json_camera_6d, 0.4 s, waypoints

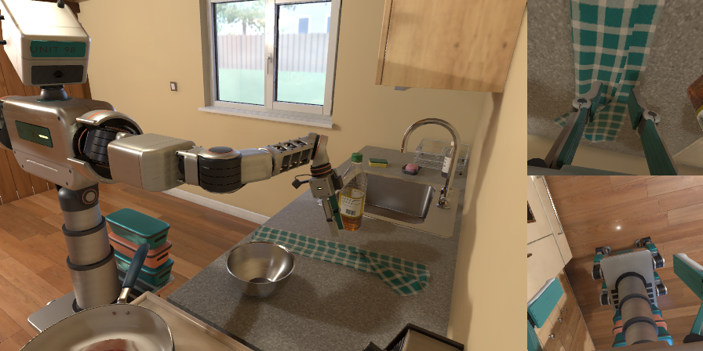R -849 73 786, -1 94 35, -84 -20 50, 144. L 229 162 1012, 29 94 19, 45 -31 83, 38. Camera 1499, 1 -94 -35
{"right": {"position": [-0.849, 0.073, 0.786], "rotation": [-0.537, 0.293, -0.791, -0.843, -0.199, 0.500], "gripper": 0.144}, "left": {"position": [0.229, 0.162, 1.012], "rotation": [-0.842, 0.155, 0.516, 0.454, -0.311, 0.835], "gripper": 0.038}}

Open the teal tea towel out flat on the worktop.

{"right": {"position": [-0.848, 0.073, 0.786], "rotation": [-0.537, 0.293, -0.791, -0.843, -0.199, 0.499], "gripper": 0.144}, "left": {"position": [0.254, 0.223, 1.018], "rotation": [-0.834, 0.113, 0.540, 0.490, -0.299, 0.819], "gripper": 0.038}}
